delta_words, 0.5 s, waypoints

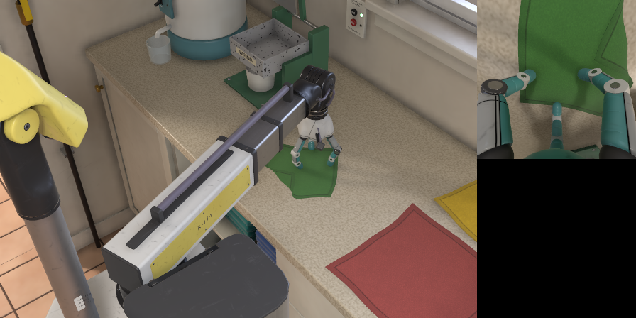R 130 1198 1306, -1 100 0, -89 -1 46, 75, tips 0 -45 147, 41 23 147, -37 23 146. Camera 2114, -4 67 74, 100 6 0

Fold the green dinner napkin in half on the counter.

R left 4 near 5 tipaway 0t500500499i498500500m498499500
